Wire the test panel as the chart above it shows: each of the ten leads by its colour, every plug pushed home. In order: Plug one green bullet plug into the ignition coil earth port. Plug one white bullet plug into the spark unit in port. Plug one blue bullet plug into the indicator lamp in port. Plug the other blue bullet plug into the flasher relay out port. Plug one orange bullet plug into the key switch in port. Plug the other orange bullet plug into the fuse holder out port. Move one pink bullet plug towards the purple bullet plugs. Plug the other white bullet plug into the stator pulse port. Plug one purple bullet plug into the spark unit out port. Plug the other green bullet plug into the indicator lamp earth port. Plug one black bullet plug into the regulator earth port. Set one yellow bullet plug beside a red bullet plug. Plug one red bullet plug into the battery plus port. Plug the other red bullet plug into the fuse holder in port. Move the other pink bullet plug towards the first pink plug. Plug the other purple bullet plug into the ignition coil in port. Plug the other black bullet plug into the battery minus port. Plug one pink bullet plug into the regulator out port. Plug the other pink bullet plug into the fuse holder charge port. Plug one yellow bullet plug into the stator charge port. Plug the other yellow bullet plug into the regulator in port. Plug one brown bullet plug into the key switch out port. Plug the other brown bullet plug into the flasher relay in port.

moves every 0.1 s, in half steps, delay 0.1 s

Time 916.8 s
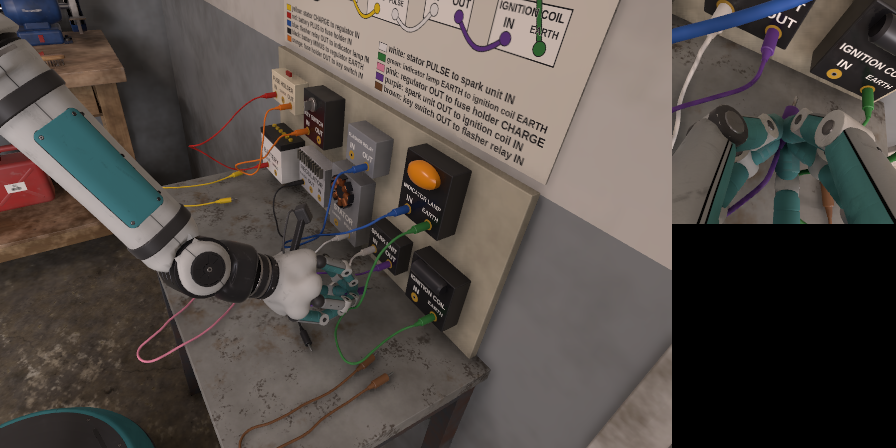C536 R511621368575553539521537410007t500488646i508497645m506508645r495511645l490495645e399509347

R542508477501486498500
R539508480501486498500
R534506489503488499500
R526502499
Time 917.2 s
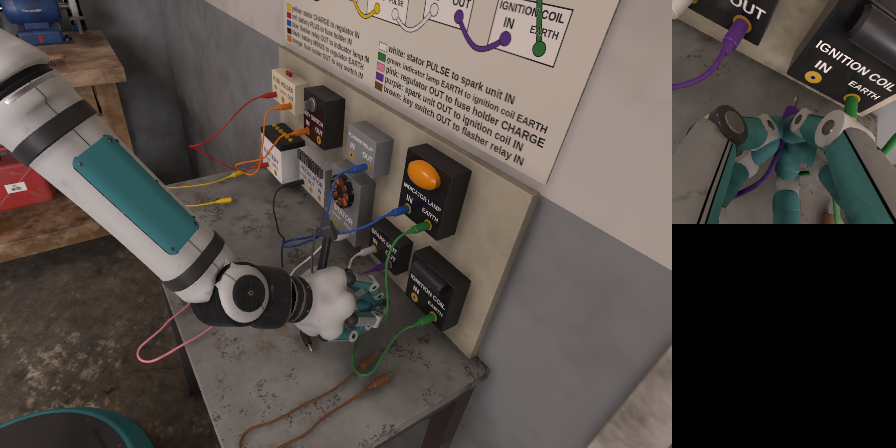C536 R521623364572552547530538412007t500488646i508497645m506508645r495511645l490495645e406516342

R518498504
R507496505
hold
hold
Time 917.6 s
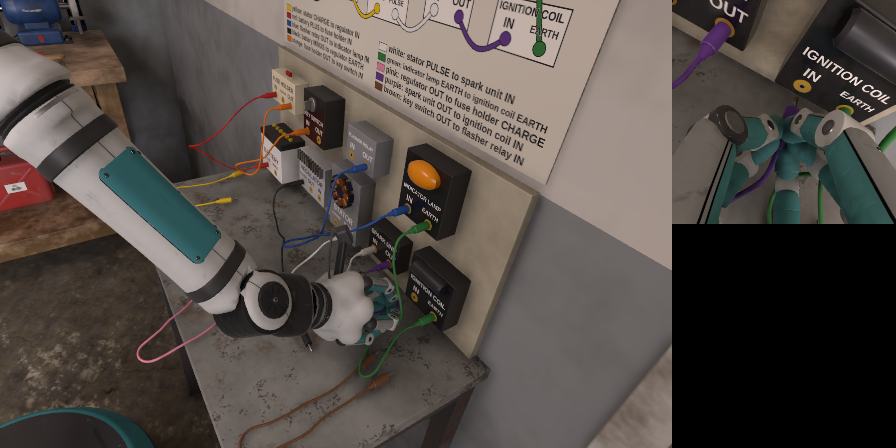C536 R525623364570552549532538413007t500488646i508497645m506508645r495511645l490495645e409519342

hold
hold
R497496501
R496496501
hold
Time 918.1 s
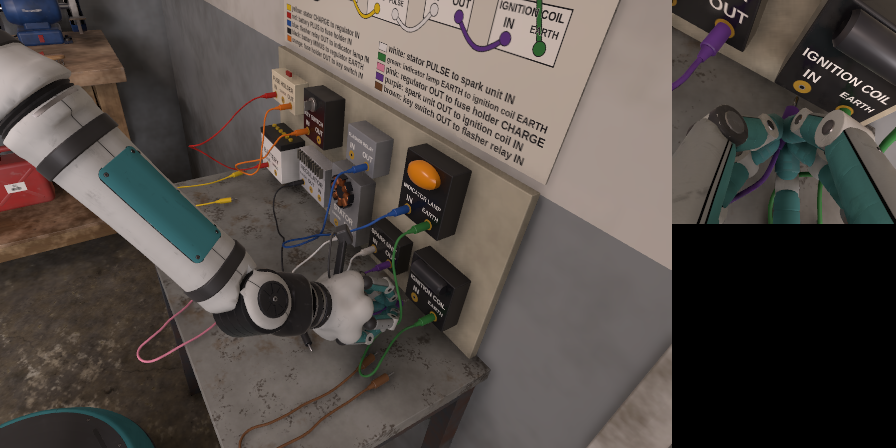C536 R525623364570552549532538413007t500488646i508497645m506508645r495511645l490495645e409519342

hold
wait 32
R501498503
R503498503
R505498504
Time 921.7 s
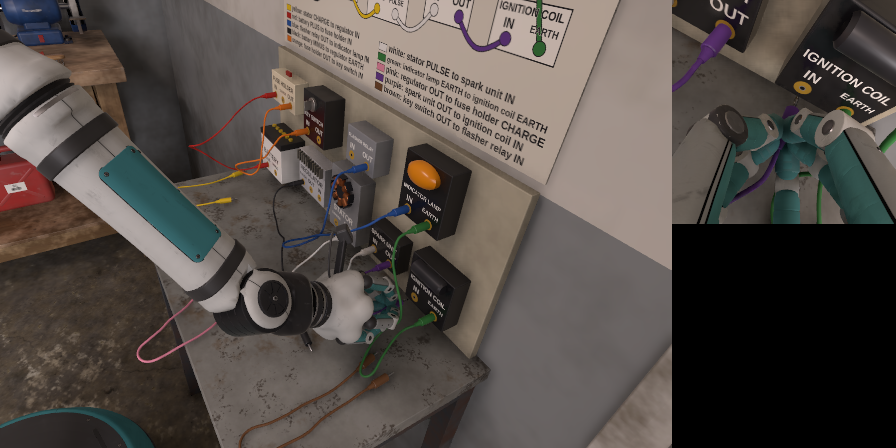C536 R526623365570552549532538413007t500488646i508497645m506508645r495511645l490495645e409519342

R504498501
R504498501
R503498503
R501496503
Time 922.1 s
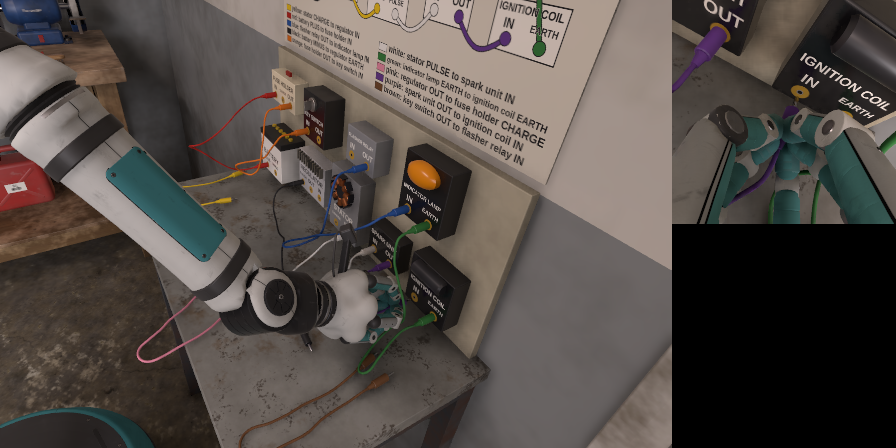C536 R527623365570552549532538413007t500488646i508497645m506508645r495511645l490495645e410520342

hold
R498496499
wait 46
R501496498
hold
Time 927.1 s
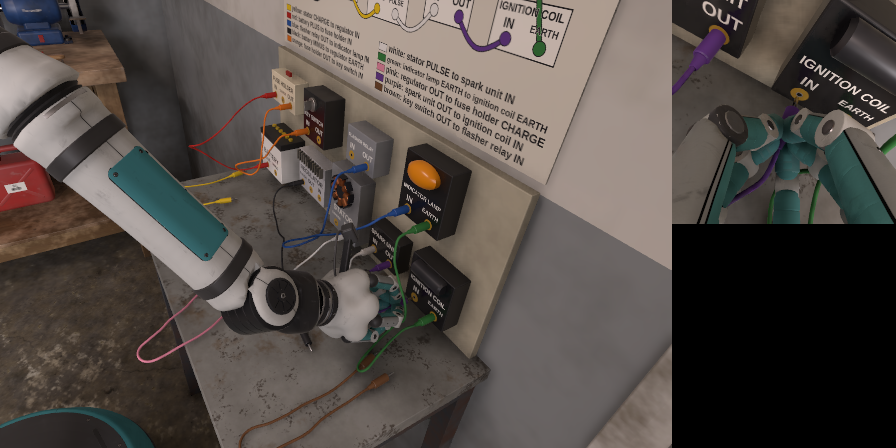C536 R527623365570552549532538413007t500488646i508497645m506508645r495511645l490495645e410520342

R500498500
hold
R500498500
R502498501
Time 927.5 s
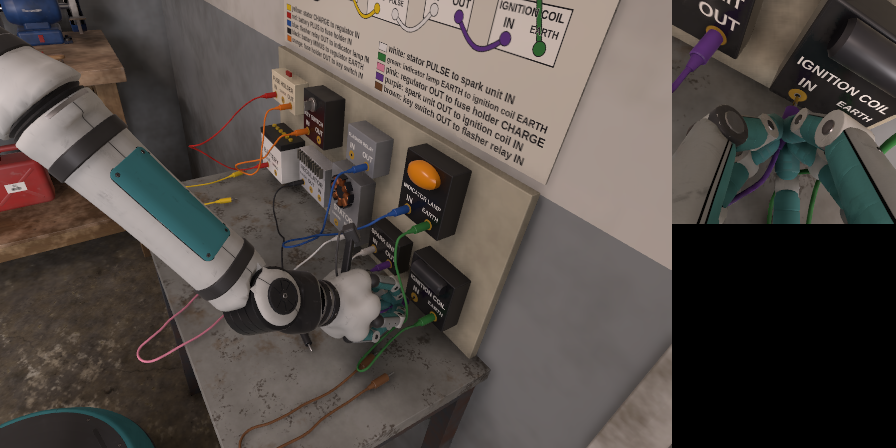C536 R528623365570552549532538413007t500488646i508497645m506508645r495511645l490495645e411520342

hold
R499498502
R499496502
hold
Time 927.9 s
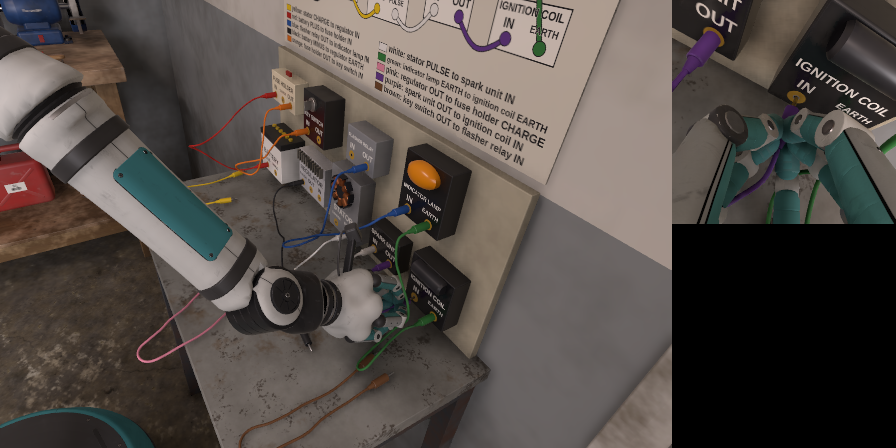C536 R529623366570552549532538413007t500488646i508497645m506508645r495511645l490495645e411520342

hold
hold
hold
R498498499
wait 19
R500498500
R502498501
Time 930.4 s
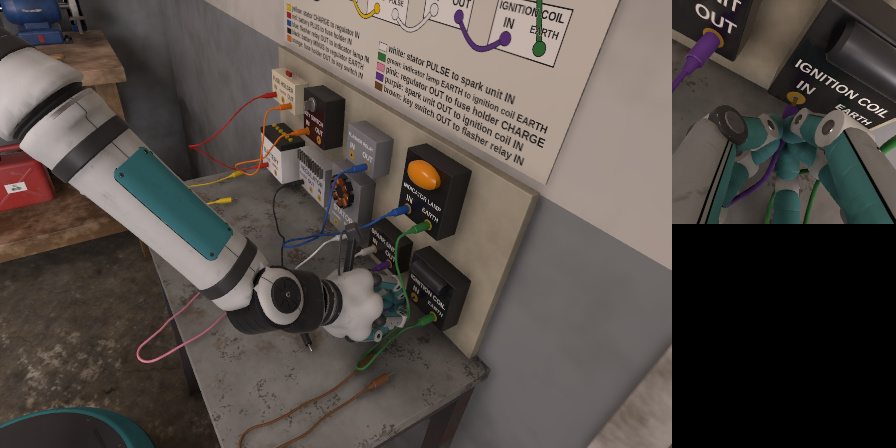C536 R529623366570552549532538413007t500488646i508497645m506508645r495511645l490495645e411520342

R503498503
R502498505
R503496503
R505496504
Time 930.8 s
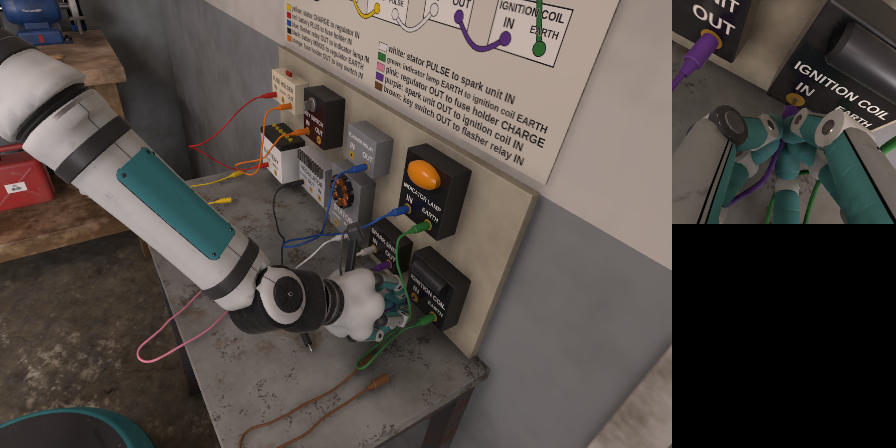C536 R529623366570552549532538413007t500488646i508497645m506508645r495511645l490495645e411521343

hold
hold
hold
hold
hold
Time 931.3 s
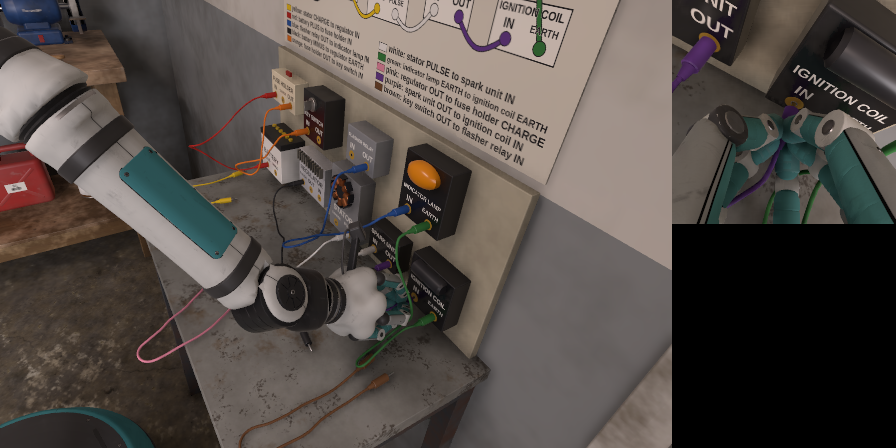C536 R530623366570552549532538413007t500488646i508497645m506508645r495511645l490495645e412521343

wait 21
R501498503
R503500503
R505500504501500498500
R507498505
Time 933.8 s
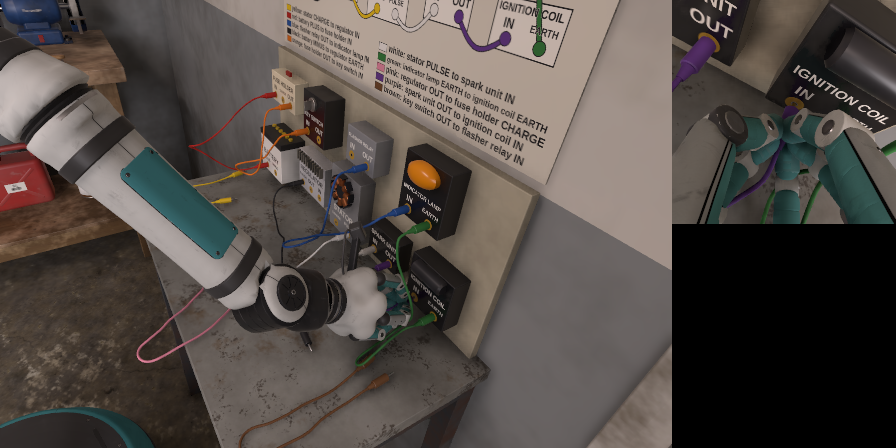C536 R530623367570552549532538413007t500488646i508497645m506508645r495511645l490495645e412521343

R509496505m494492494
R510496508
R510496508
R512496509
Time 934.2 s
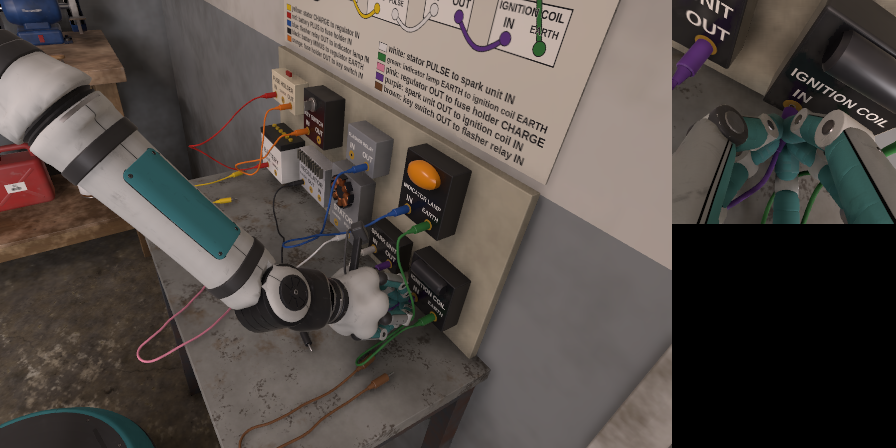C536 R531623367571551549532538413007t500488646i508497645m506508645r495511645l490495645e412522343

R510496508
R510496508
R510494508
hold
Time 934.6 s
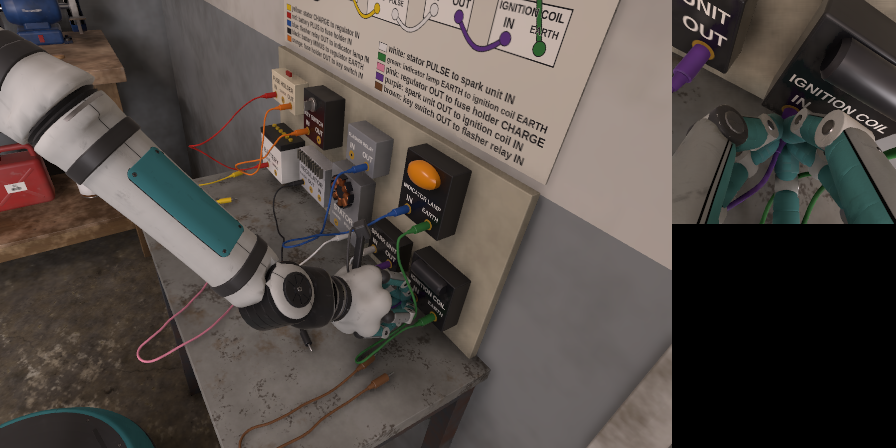C536 R532623368570552549532538413007t500488646i508497645m506508645r494511645l490495645e413522343

hold
R509496505
hold
R506496502
R504496501
R500496500
R498496499
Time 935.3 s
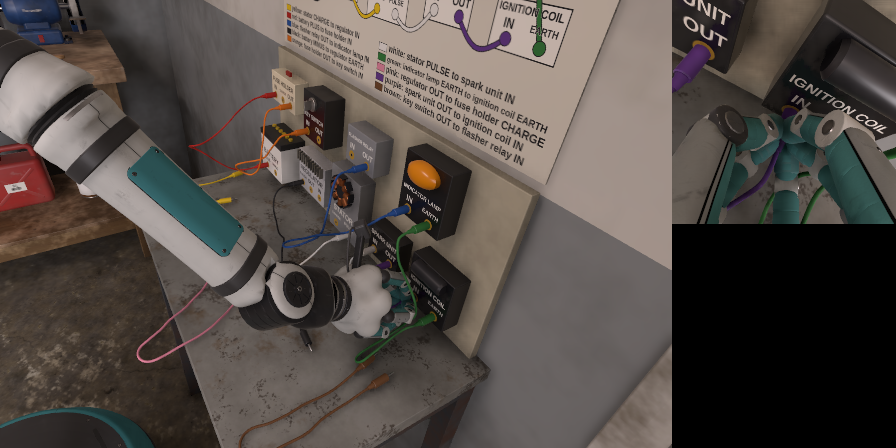C536 R532623367570551549532538413007t500488646i508497645m506508645r494511645l490495645e413522343

R496496499
R494496498
hold
hold
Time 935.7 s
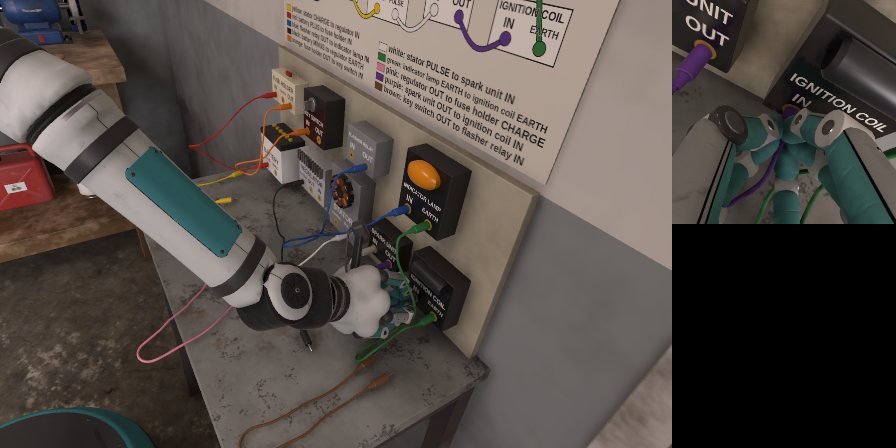C536 R531623367571551549532538413007t500488646i508497645m506508645r494511645l490495646e412522343

hold
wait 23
R495496496
R493496495
hold
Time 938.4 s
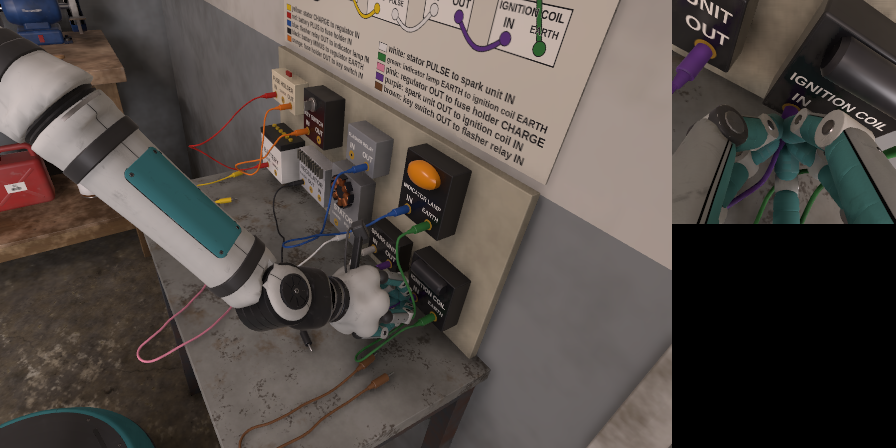C536 R531623367571551549532538413007t500488646i508497645m506508645r495511645l490495646e412522343

hold
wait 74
R493498495t500505497i494503496m496494496r503492496l507504495
R489496494t500499499i502500499m501501499r498498499l499502498
R486490491t500497500i505499501m502503501r497500501l496501500
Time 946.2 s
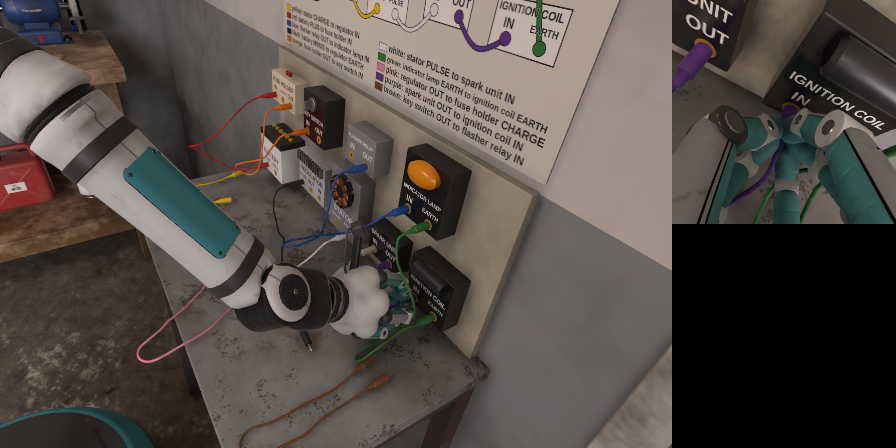C536 R531623367571551549532538414007t500488646i508497645m506508645r495511645l490495646e412521343

R485484488t500494501i508498502m504506501r495504501l492499501
R485478488t500497501i505499502m502504502r497503501l495500502
R483478488t500495501i506498501m504505501r496505501l493499501
R478482486t500495500i506498500m504505500r497504500
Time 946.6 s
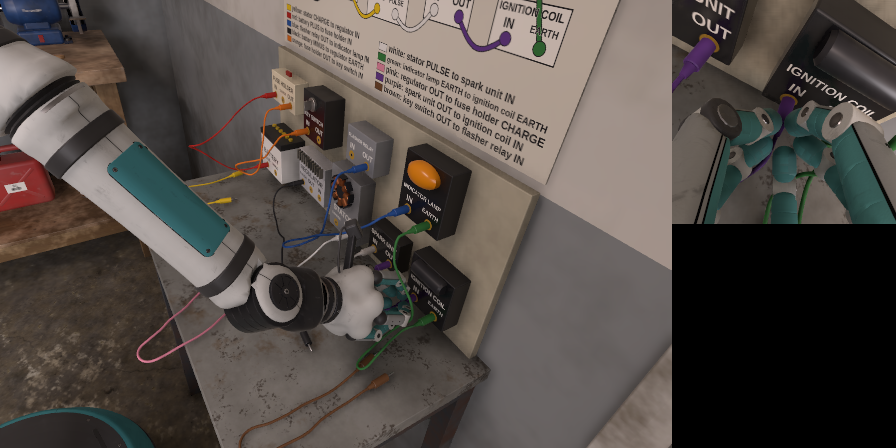C536 R528620365571551549532538413017t500483647i515495646m509513646r490514646l484494646e409519342

R464482483497502501500m503504500
R449480482
R442476483496504501500
R440478483495506502500
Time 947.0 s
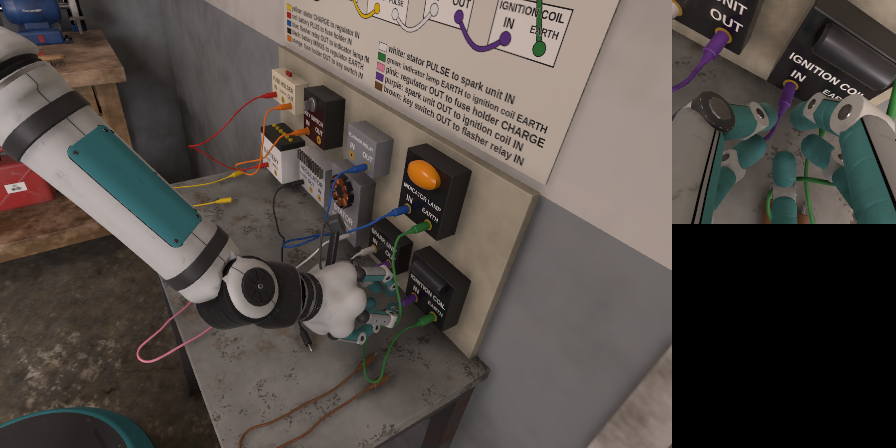C536 R521616361571552548531537413027t500478646i520493646m512517646r488517646l479493647e403513341

R440484483497506503500
R443490482497504503500
R443490482497504503500
R443490482497504503500
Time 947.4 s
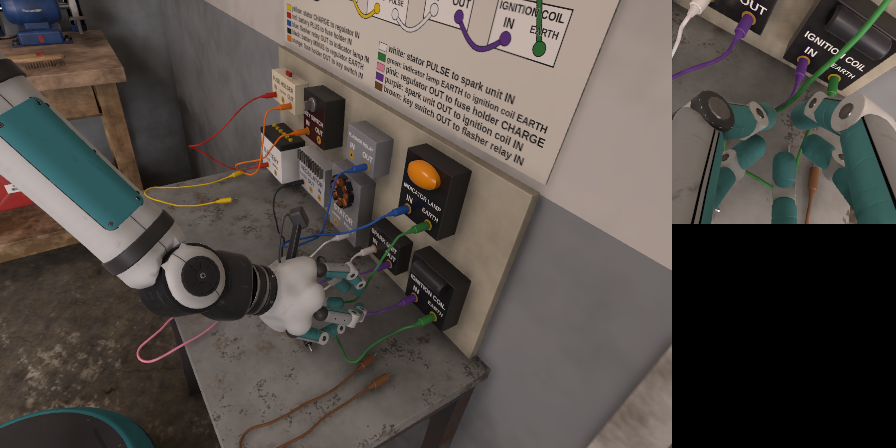C536 R508613357572554543527535410028t500478646i521493646m513518647r487518646l479493647e393506341

R445490480497506503500
R451490482496510505500
R466494488498518510500
R481498493501526515500t500498500i502500500m501502500r499501500l499499500
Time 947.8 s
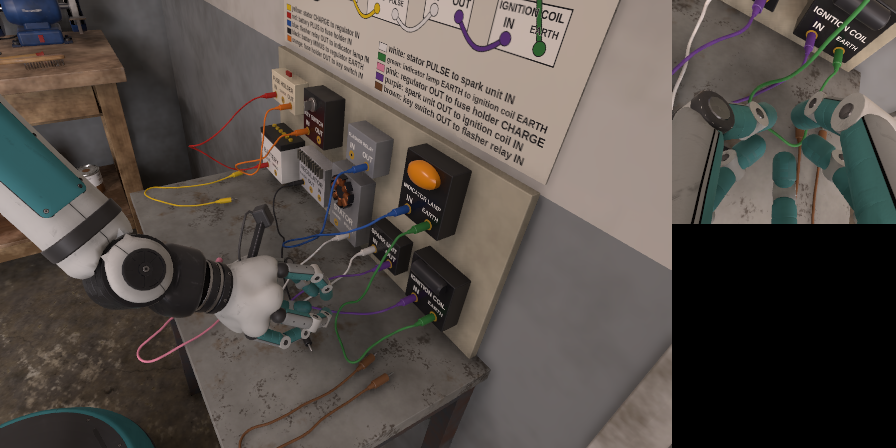C536 R497611353573557538521533408028t500478646i521493646m513518647r487518646l479493647e383501342

R489498496501530515500t500496500i503499500m502503500r498503500l497499500
R489498496501532515500t500497500i503499500
R487498495501532515500
R487498495500532513500r499501500
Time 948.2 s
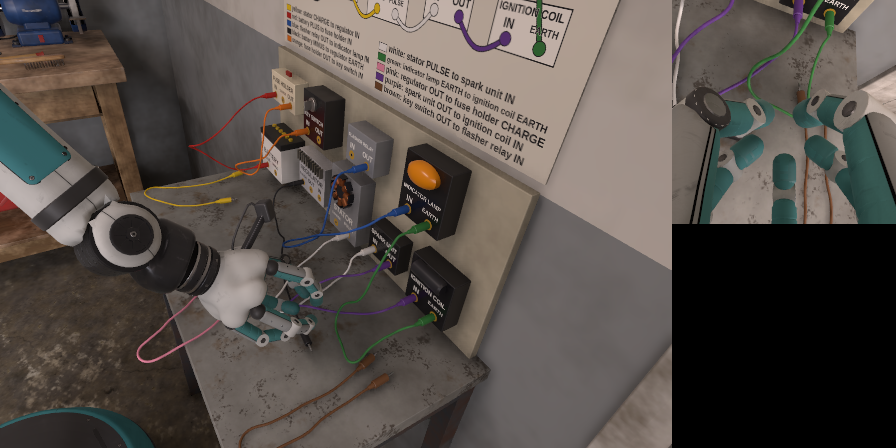C536 R493611351573565522497535407033t500475646i523493646m514520646r486520646l477493647e377498345

R488498493500532513500
R488498493502532513500
R489496494502532511500
R491498495500534511500
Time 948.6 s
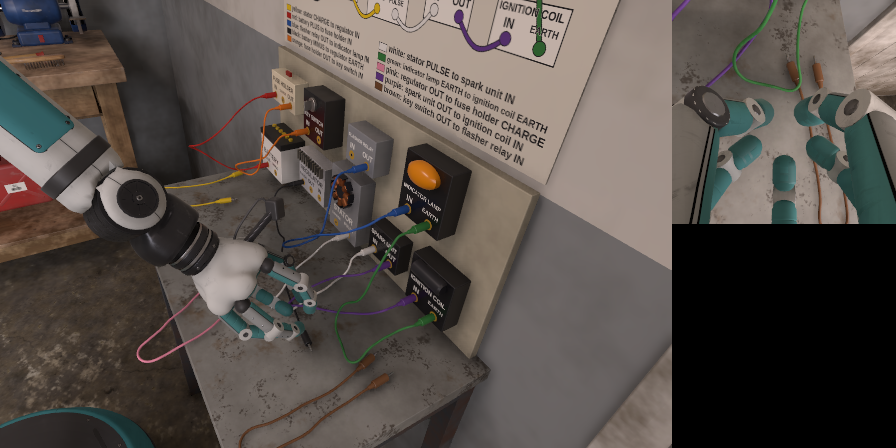C536 R491611349569572505471535411035t500475646i524492646m515520647r485521646l476492647e373497348

R491500497500534511500
R490502498502532511500
R491504501500532511500
R494508504500534511500
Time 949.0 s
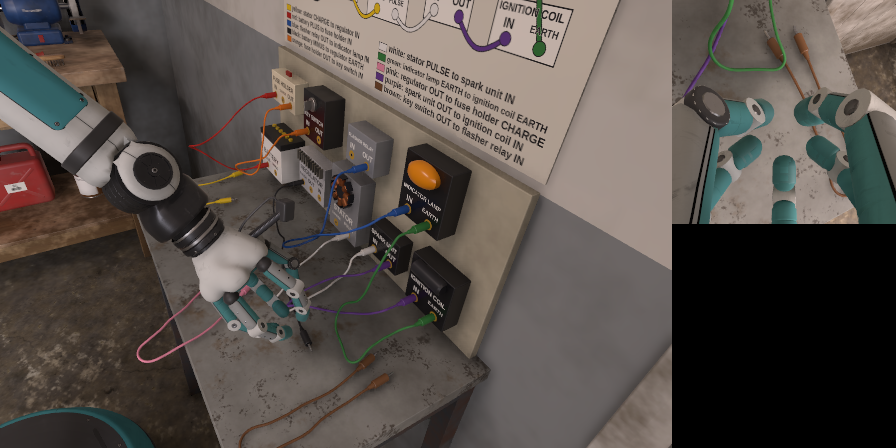C536 R489612348562577490447532422035t500475646i524492647m515521647r485521646l476492647e372497350

R497510508499534508500
R495510507499532508500
R494508506499532508500
R494508506499534508500
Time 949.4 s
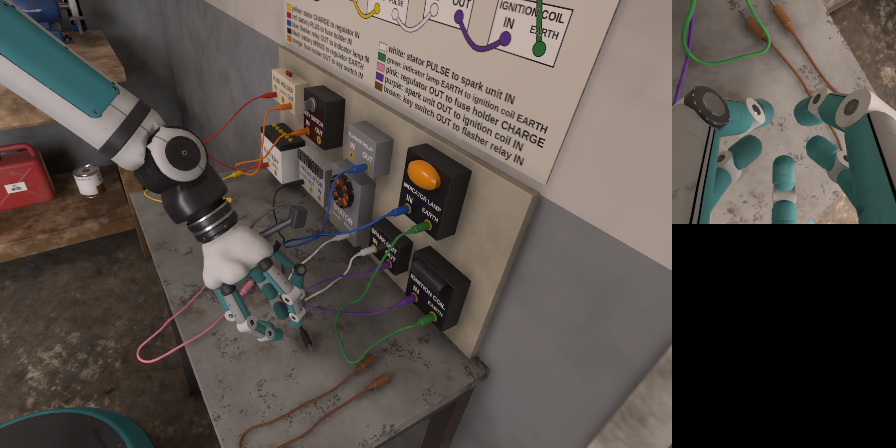C536 R487614349552582475427528438035t500475646i524492647m515521647r485521646l476492647e377498353

R493510508497534508500
R493508508497534508500
R494508506497534508500
R494508506495534507500
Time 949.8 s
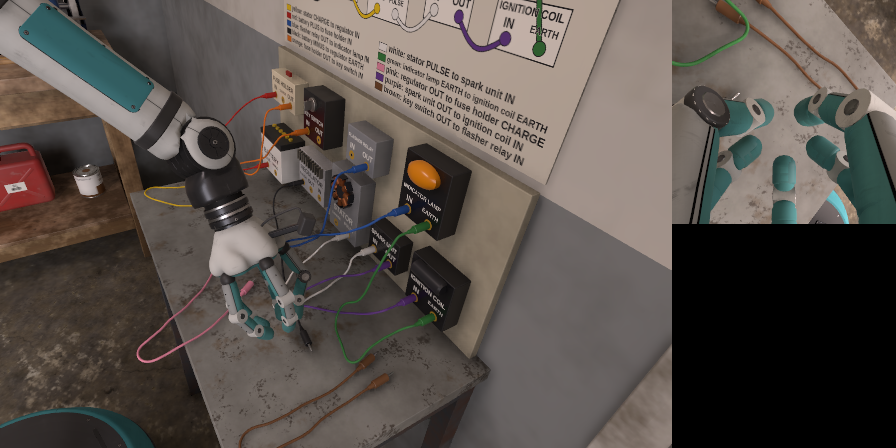C536 R485616350539584462412522459035t500475646i524492647m515521647r485521646l476492647e383501357

R495510507495532507500
R499510508496530505500
R518516515497518503500
R537522522499506502500
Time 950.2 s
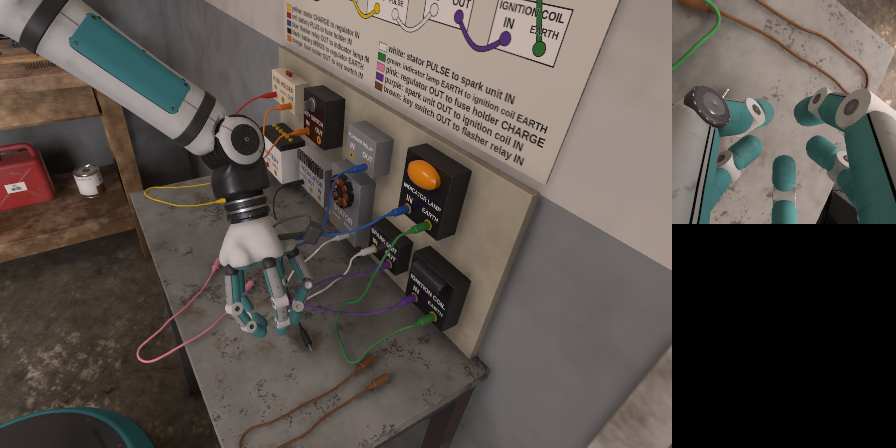C536 R484619352524584452403517481035t500475646i524492647m515521647r485521646l476492647e390505361

R541524521502500501500
R538520518
R527514514
R516510508503500499500
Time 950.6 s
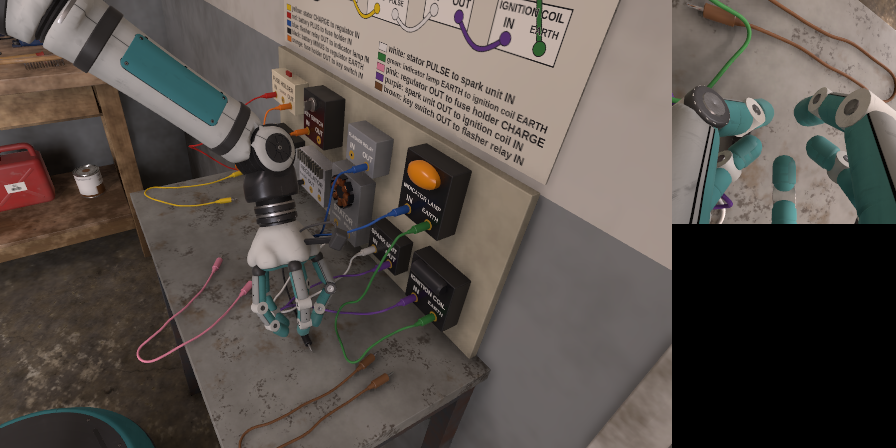C536 R493624356522584451403516484035t500475646i524492647m515521647r485521646l476492647e399512364

R508504503
hold
hold
hold
R498502499
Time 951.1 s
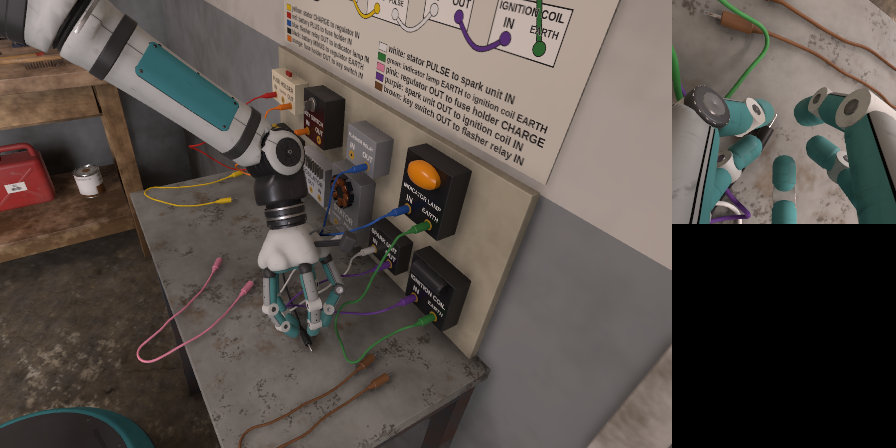C536 R495625358522585452403516484035t500475646i524492647m515521647r485521646l476492647e401513365

R500506500
R500510500
R501510498502502501500
R501508498
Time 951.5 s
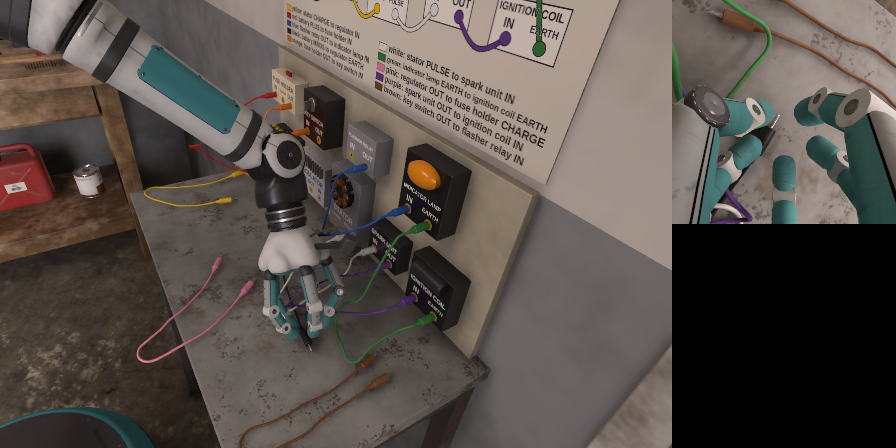C536 R496627358522585452403516484035t500475646i524492647m515521647r485521646l476492647e402514365

R501508498
R501508498500502500500
R501510498
R499510497502500501500
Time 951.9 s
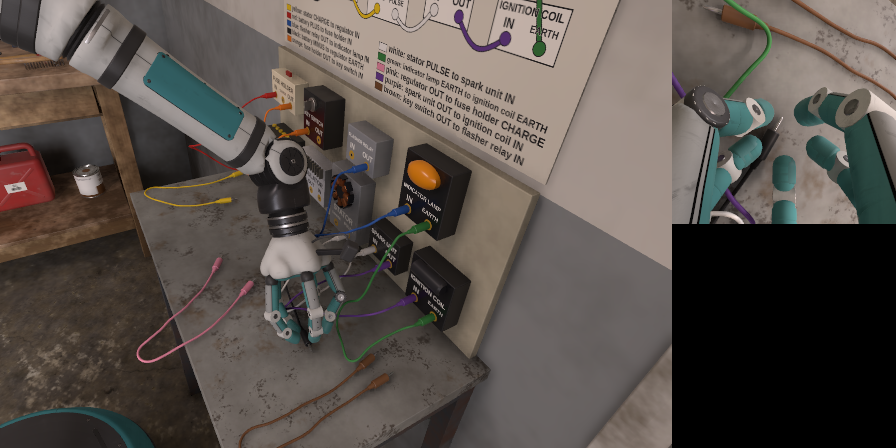C536 R496629357521585452402516486035t500475646i524492647m515521647r485521646l476492647e404515365

R498508499502500501500
R498508499
R500508500
R498508499
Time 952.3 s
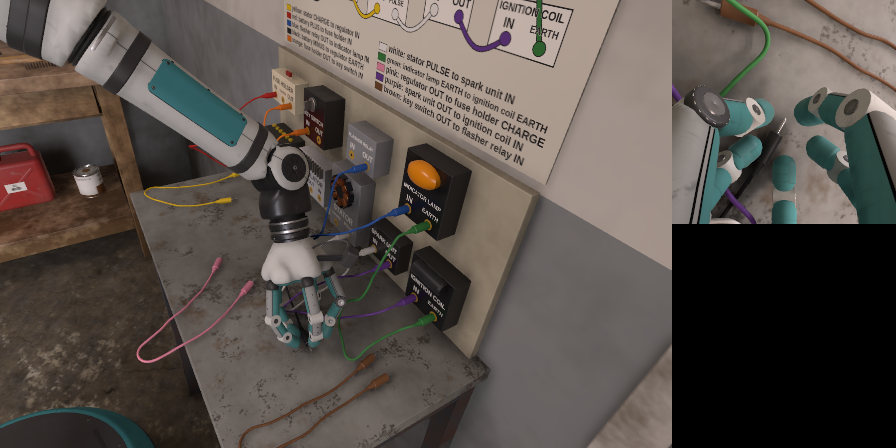C536 R496632357520586453402516486035t500475646i524492647m515521647r485521646l476492647e405516365

R498506499
R498504499
R498504499l499500500
R498504499
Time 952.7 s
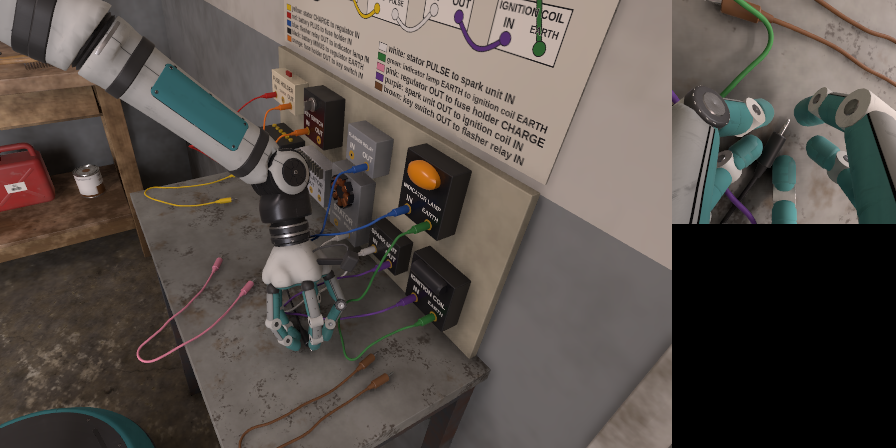C536 R496633358521586453402516486035t500475646i524492647m515521647r485521646l477492647e406517365

hold
hold
R499504497t500502500i499500500m499498500r499499501l500501501
Rt500505500i495502500m497496500r501497501l503502501
Rt500508500i492503500m495493500r503494501l506503501
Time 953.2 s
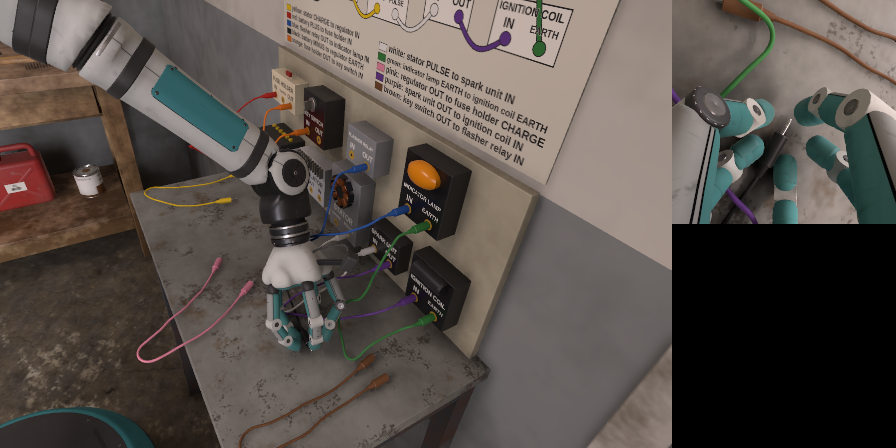C536 R496634358521586453402516486032t500476647i524492647m514520647r487519646l479492646e406517365

Rt500505500i490503500m497496500r504492501l503502501
Rt500505500i495502500m497495500r498500500l499501500
Rt500501500i498500499m499498499r500498499l502502499
Rt500504498i495502497m496494497r502494497l507504497
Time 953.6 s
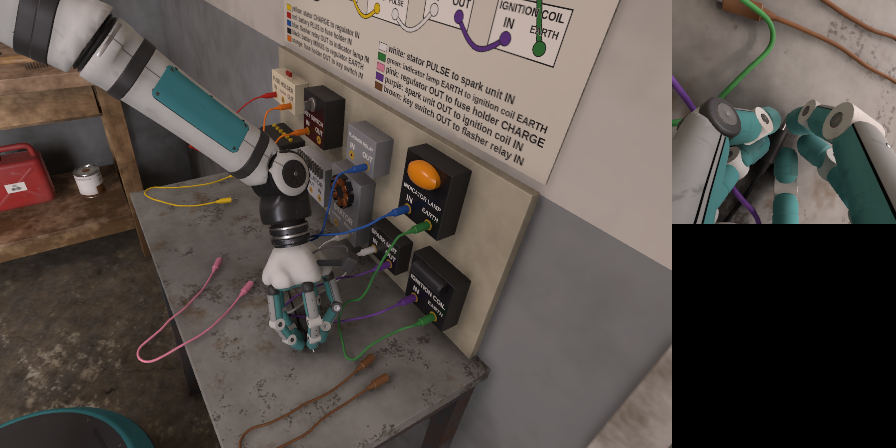C536 R496634358521586453402516486019t500483647i515495647m510514647r490516646l483493646e406517365

Rt500507496i491503494m494491494r506489495l512506495
Rt500508496i490503494m493491494r506488494l512506494
hold
Rr503490495
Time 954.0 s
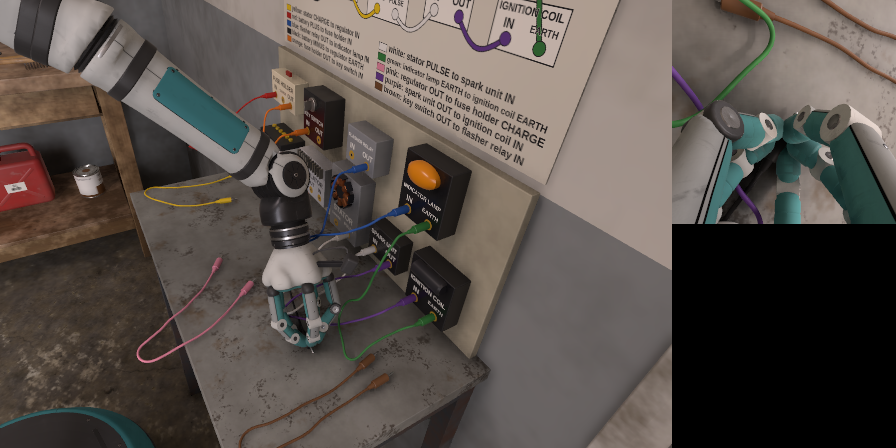C536 R496634357520586453402516486009t500488644i510496643m506508643r494514645l488492645e406517365

R498496499
R498494499l509507495
R497490501t500502499i497502499m499498499r501492497l506506496
R495488502t500504498i495502497m497496497r503490495l508507494
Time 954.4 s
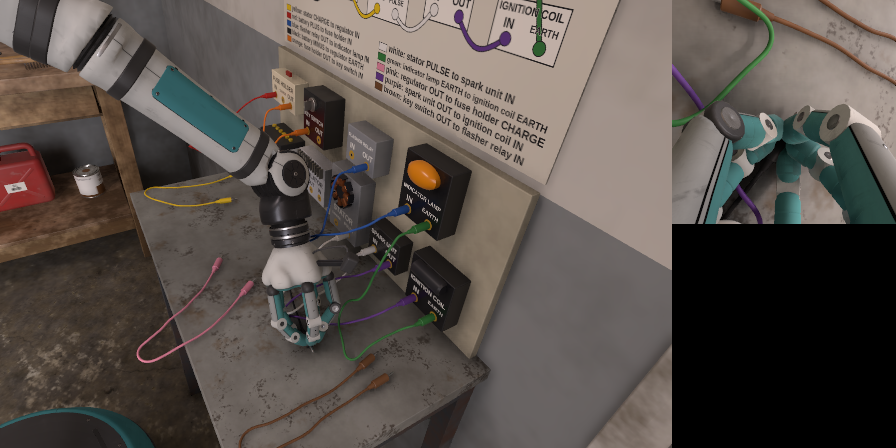C536 R496634357520586453402516486008t500488644i509496643m505508643r494514645l488493645e406517365

R489488502500502500500i494502497m497495497l509507494
R479494499499506497500
R474496495499508497500r503489495
R472496490498508499500
